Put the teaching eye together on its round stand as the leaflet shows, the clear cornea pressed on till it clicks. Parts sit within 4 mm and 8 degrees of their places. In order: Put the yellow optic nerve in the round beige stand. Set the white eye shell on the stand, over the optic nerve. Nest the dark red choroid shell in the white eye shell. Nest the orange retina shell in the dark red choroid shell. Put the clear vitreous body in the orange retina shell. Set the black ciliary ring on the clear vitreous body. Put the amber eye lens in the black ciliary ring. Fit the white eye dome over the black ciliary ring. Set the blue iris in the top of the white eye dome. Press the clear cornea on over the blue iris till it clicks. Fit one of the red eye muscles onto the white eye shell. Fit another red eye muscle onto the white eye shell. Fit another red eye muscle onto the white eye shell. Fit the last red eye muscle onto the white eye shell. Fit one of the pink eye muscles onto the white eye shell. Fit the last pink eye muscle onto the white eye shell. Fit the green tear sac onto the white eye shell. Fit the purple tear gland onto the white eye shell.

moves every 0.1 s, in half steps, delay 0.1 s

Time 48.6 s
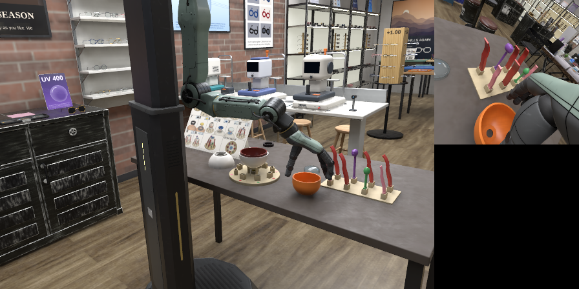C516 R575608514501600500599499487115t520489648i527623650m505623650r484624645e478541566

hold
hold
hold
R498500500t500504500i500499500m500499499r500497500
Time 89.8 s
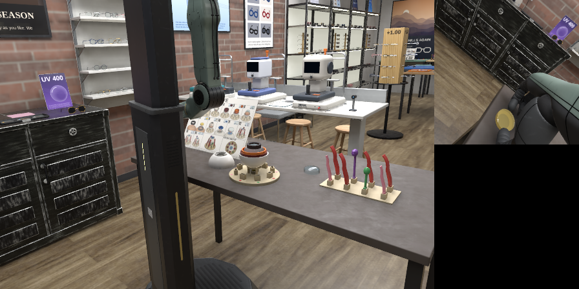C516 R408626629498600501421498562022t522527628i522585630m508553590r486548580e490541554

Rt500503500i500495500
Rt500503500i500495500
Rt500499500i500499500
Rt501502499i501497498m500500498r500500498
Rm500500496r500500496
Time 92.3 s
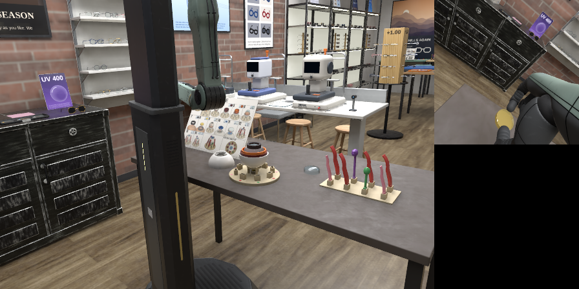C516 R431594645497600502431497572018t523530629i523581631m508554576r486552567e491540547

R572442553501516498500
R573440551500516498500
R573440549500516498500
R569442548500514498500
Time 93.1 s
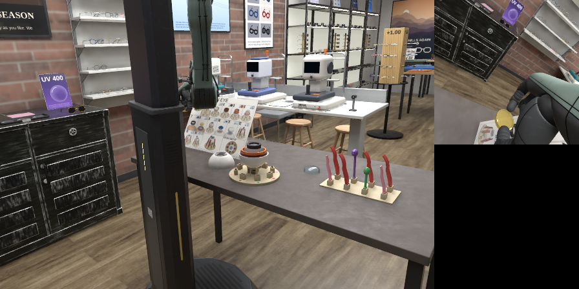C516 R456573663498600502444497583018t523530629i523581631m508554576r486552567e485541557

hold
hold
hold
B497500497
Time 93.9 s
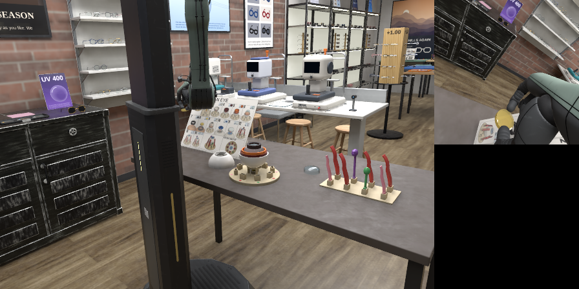C516 R456573660499600502447498585018t523530629i523581631m508554576r486552567e481541554

B469501471
R500500500 B464501468
B460501463
B455502457
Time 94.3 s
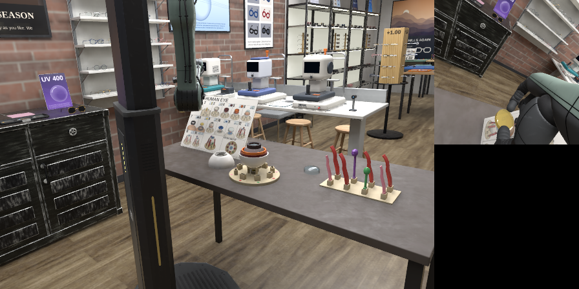C516 R454573654499600502455498589018t523530629i523581631m508554576r486552567e471541548

B451502453
B448502451
R500500500500502500500 B445503448
R500500500 B441503444
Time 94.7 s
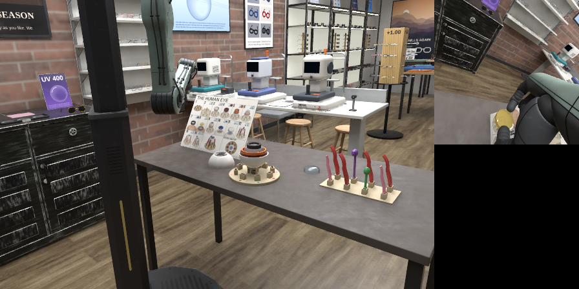C516 R449573644499600503472497596018t523530629i523581631m508554576r486552567e446541535

B439503444
B438503442
B437504440
B436504439
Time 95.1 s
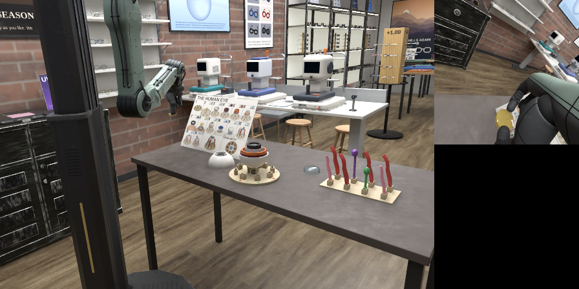C516 R442573633500600503490497599018t523530629i523581631m508554576r486552567e419541527

B436504441
R500500502 B437504442
B437504442
B439503444
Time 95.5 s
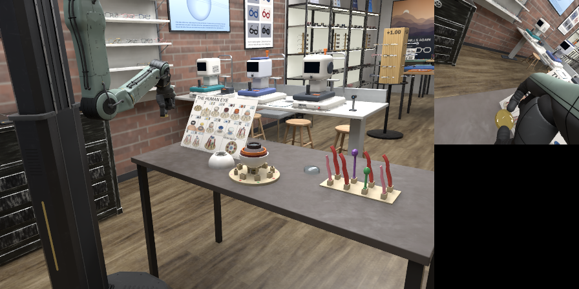C516 R433573624500600503509497600018t523530629i523581631m508554576r486552567e390541524

B441503446
B444503447
B447503449
B450503453
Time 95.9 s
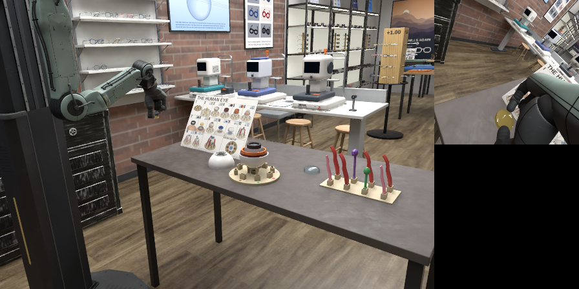C516 R423573618501600502525497597018t523530629i523581631m508554576r486552567e364541526

B454503458
B459502463
B463502468
B468502471
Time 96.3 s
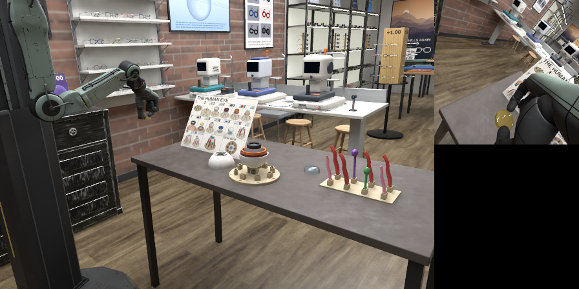C516 R415573615501600502537497593018t523530629i523581631m508554576r486552567e345541531

B474501476
R500500500 B479501483
R500500502500498500500 B484501487
B490501492
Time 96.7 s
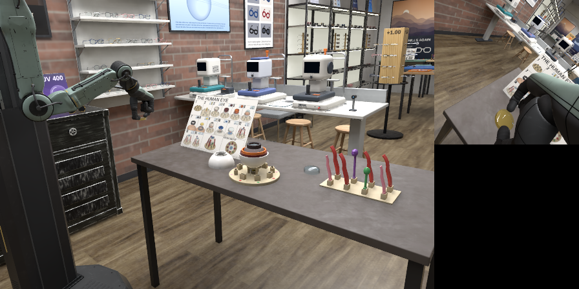C516 R410573614502600502542497591018t523530629i523581631m508554576r486552567e335541534

B497501496
hold
hold
hold
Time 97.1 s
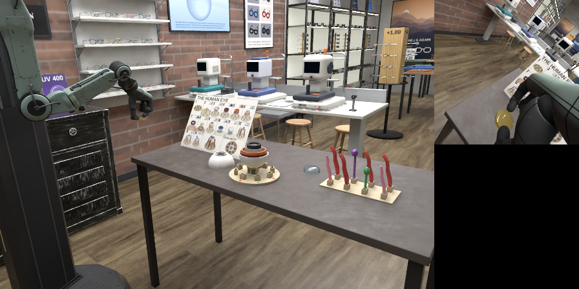C516 R410573614501600502542497591018t523530629i523581631m508554576r486552567e335541534

hold
R498500500
hold
hold
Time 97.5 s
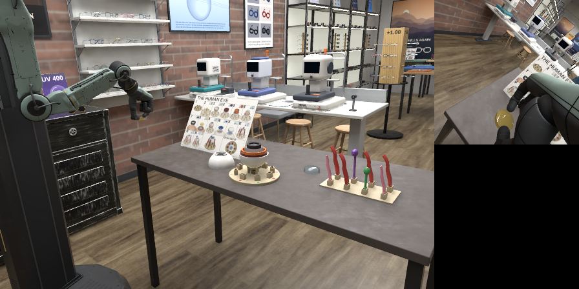C516 R410573613501600502543497590018t523530629i523581631m508554576r486552567e335541534

R502502500 B500500500
R500510500e500510500
R498520500e500524500
R498532500e500536500
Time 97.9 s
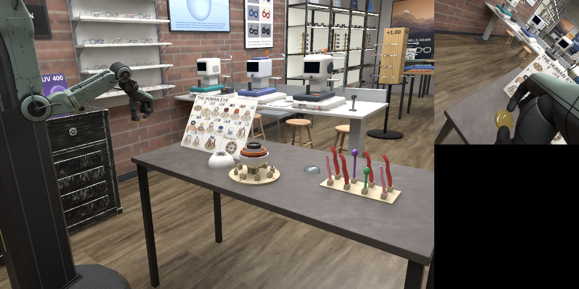C516 R410575613501600502543497590018t523530629i523581631m508554576r486552567e335542534

R500542500t499506498m500500499e500540500
R502552500e498540499
R500550500t499505498e498540499
R500542500t500504498i501494498e498540499
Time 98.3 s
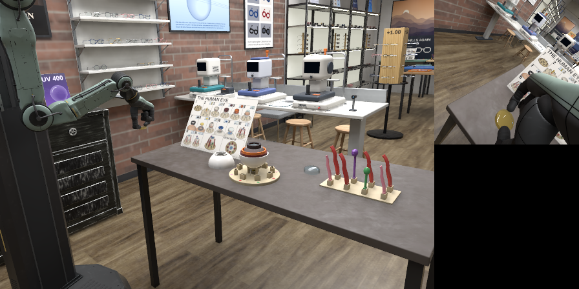C516 R410587613501600502543498590018t522530629i523581631m508554575r486552567e334552534

R500538500t500503498i501495498m500500501e500540500
R500540500t500502498m500500502r500499501e500540500
R500538500i500495498m500500503r500499502e500540500
R500538500r500499503e500540500
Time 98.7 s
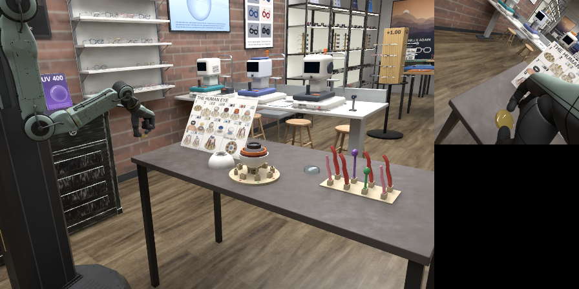C516 R410594613501600502543497590018t522530629i523581631m508554577r486551568e334559534

R500538500m500499502e500540500
R500538500e500540500
R500538500e500540500
R500538500e500540500
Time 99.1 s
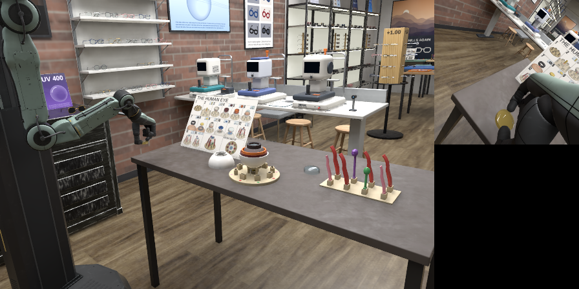C516 R410604614501600502543497590018t522530629i523581631m508553579r486550570e335570534

R500538498e500540500
R500540498e500540500
R500538500e500540500
R500532500e502540501
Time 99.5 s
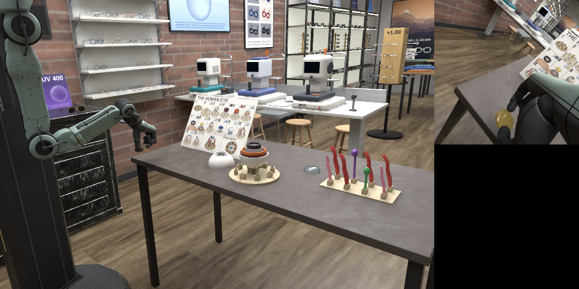C516 R410613613501600502543497590018t522530629i523581631m508553579r486550570e334579534

R500522500e502534501
hold
hold
hold
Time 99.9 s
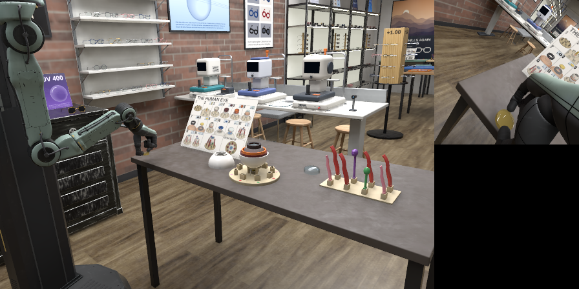C516 R410615613501600502543497590018t522530629i523581631m508553579r486550570e335584534

hold
R521482491500504500500
R544462479500508500500
R565454470500510500500
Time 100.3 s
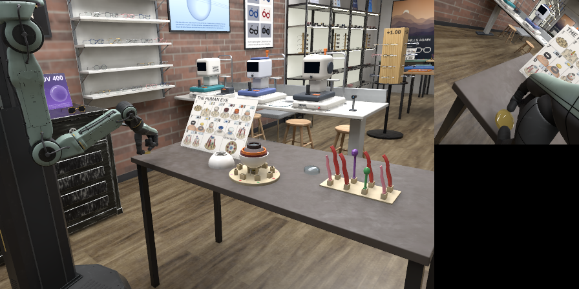C516 R413613612502600502545497589018t522530629i523581631m508553579r486550570e336583535

R576454466500512500500
R584456462500512500500
R587460459498512500500t499503499i501494498m500501499
R589466459498514500500i501493497m500501498r500501499
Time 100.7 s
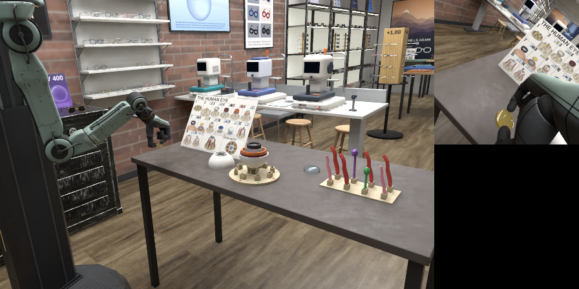C516 R431603604502600503552497585018t522530629i523581631m508553579r486550570e346583541

R591470460500514500500t500504498m500501498r500501498
R591474460500514498500t500505498i501492497m500500498
R591476458500514498500t501506498r500500498
R591478458500514498500m500500499
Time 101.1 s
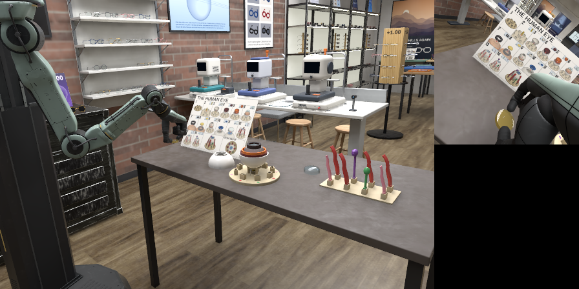C516 R454596594501600503562497578018t522530629i523581631m508554577r486551568e365579544

R591478460500514498500
R591480460500514500500
R593482460500514500500
R593484460500514498500
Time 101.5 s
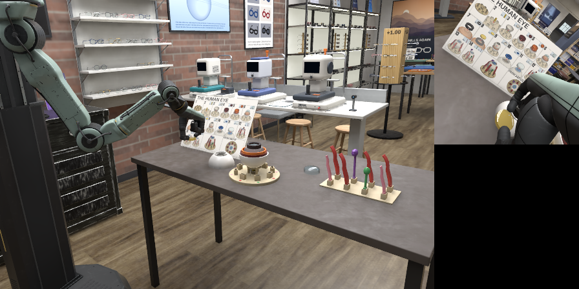C516 R475591585501600503570497571018t522530629i523581631m508554576r486551568e381573544

R591484458501516498500
R590484456501516498500
R592486456500516498500
R593490458499516496500
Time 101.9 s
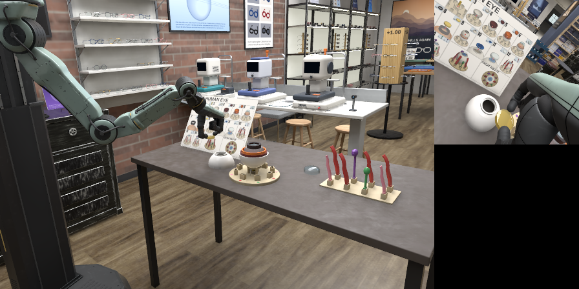C516 R495588575501600504578497563018t522530629i523581631m508554576r486551568e396564542

R595490457499518496500
R593492458501520498500
R593494458501520496500
R593498458499520496500
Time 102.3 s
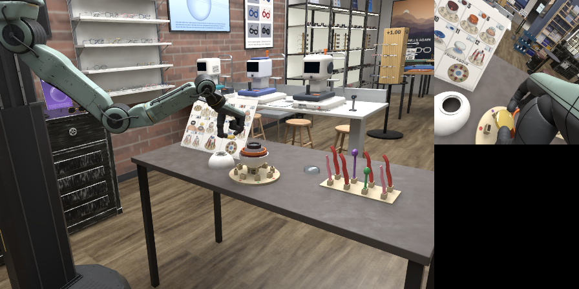C516 R516586566502600504586496551018t522530629i523581631m508554576r486551567e409553539

R589500459499520496500
R574504466499518496500
R556510475497516497500
R530508487499510496500
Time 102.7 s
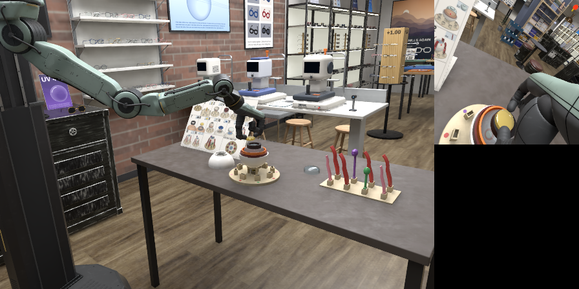C516 R533587558503600503592496539018t522530629i523581631m508554576r486551567e420540538

hold
Rt500505497
Rt500503498i501495498
R500502500500500498500m500500501r500500501
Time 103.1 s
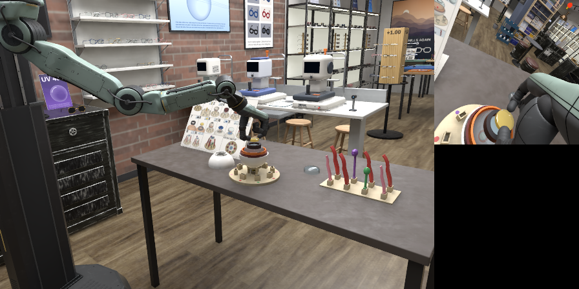C516 R534588557504600503592495538018t522530629i523581631m508554576r486551567e420540538

Rm500500502r500500502
R500504500m500499503r500499502
R500510500r500499502
R500514500
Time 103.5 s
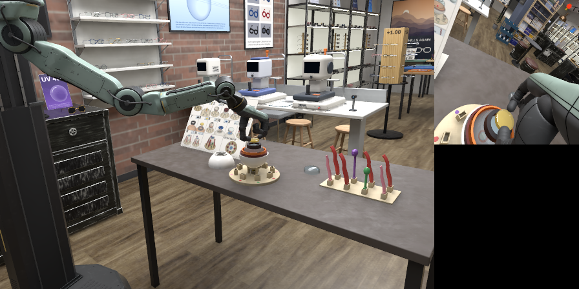C516 R534589557505600503592494538018t522530629i523581631m508553579r486550570e420540538

R500514500
R500510500
R500504500
hold
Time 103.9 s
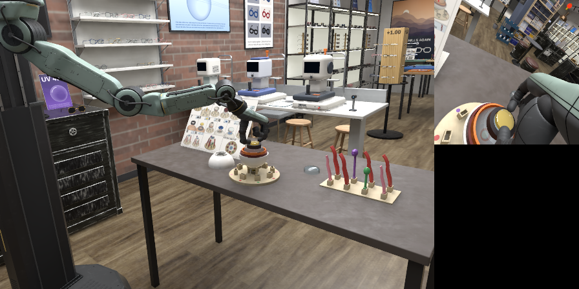C516 R534591557505600503592495538018t522530629i523581631m508553579r486550570e420540538

R500500500
hold
Rt500501499i501498499
R502502500t499500500i500499500
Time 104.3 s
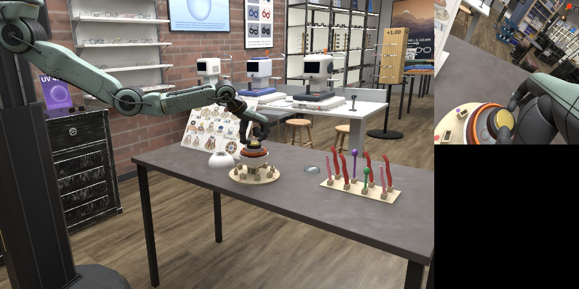C516 R534591557505600503592494538018t522530629i523581631m508553579r486550570e420540538

Rt500499500i500501500
hold
Rt500498500i499502500
Rt500498500
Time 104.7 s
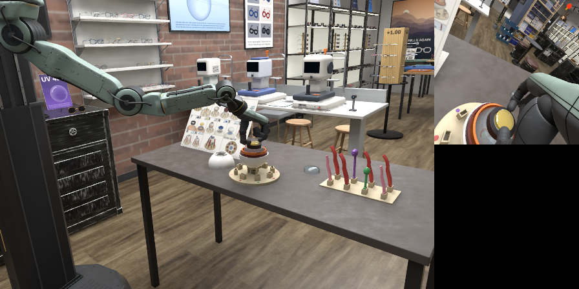C516 R535591557505600503592494538020t522529629i523582631m508553579r486550570e420540538

Rt500495500i499505500
Rt500494500i499507499m500499505r500499504
R500488500t500496499m500500507r500499506
R500470500m500500507r500499506
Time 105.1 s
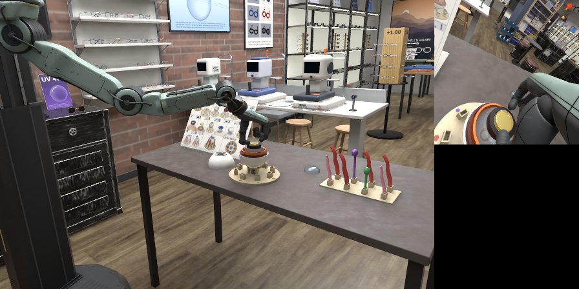C516 R535591557505600503592494538029t522523629i522589630m508552584r486549574e420540538

R500458500m500500505r500499505
R498452500
R498462500m500500502r500500502
R500482500
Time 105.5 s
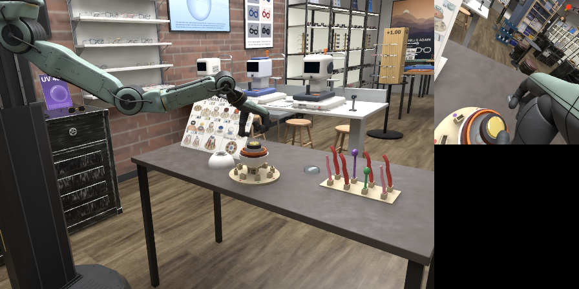C516 R534581557505600503592494538029t522523628i522590630m508552589r486548579e421539538

hold
hold
hold
Rt500496506i499509503m499502506r500500502
Rt500479515i500527505m498514525r499501515
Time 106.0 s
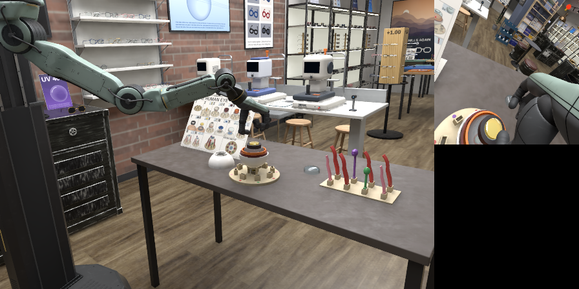C516 R534581557505600503592494538030t522523628i522590630m508552589r486549579e421539538

Rt500459513i503550501m497553544r497530547
Rt497446496i505548494m498591531r497582549
Rt497456484i506535490m499586508r499600523
Rt496476484i503517493
